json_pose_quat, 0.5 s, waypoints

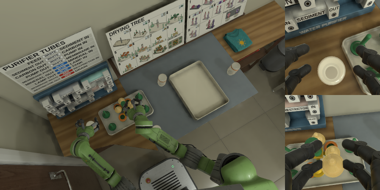R 592 9 252, 70 -6 -71, -8 -100 1, 29, tips 18 -23 147, 18 23 147, -18 23 146, -18 -23 147. L 642 280 157, 62 -25 -74, -38 -93 0, 70, tips 18 43 147, 18 -43 146, -18 -43 146, -18 43 146. Base. Camera 262 109 1397, 29 -15 -95, -47 -88 -1
{"right": {"position": [0.592, 0.009, 0.252], "rotation": [0.019, 0.924, -0.037, 0.380], "gripper": 0.029, "thumb": [0.018, -0.023, 0.147], "index": [0.018, 0.023, 0.147], "middle": [-0.018, 0.023, 0.146], "ring": [-0.018, -0.023, 0.147]}, "left": {"position": [0.642, 0.280, 0.157], "rotation": [0.068, 0.916, -0.180, 0.352], "gripper": 0.070, "thumb": [0.018, 0.043, 0.147], "index": [0.018, -0.043, 0.146], "middle": [-0.018, -0.043, 0.146], "ring": [-0.018, 0.043, 0.146]}, "base": [0.000, 0.000, 0.000]}

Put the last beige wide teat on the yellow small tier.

{"right": {"position": [0.602, 0.053, 0.202], "rotation": [0.000, 0.924, -0.001, 0.383], "middle": [-0.018, 0.012, 0.144], "ring": [-0.018, -0.012, 0.143]}, "left": {"position": [0.641, 0.279, 0.157], "ring": [-0.018, 0.044, 0.146]}}
